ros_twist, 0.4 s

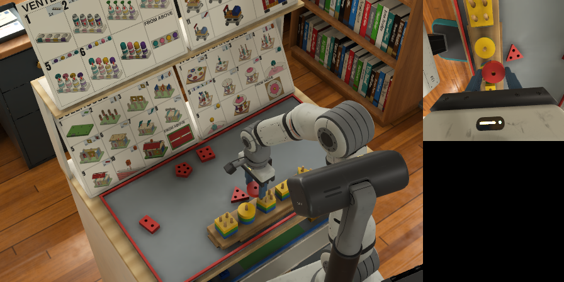R 418 84 964, 0 -1 -100, 98 21 0, 50. Base. Camera -503 559 2299, 63 -24 -74, -38 -92 -3

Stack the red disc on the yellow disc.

twist: {linear: {x: -0.055, y: 0.085, z: -0.023}, angular: {x: 0.00, y: 0.00, z: 0.00}}
gripper: {position: 0.047}
cmd_vel: {linear: {x: 0.000, y: 0.000}, angular: {z: 0.000}}
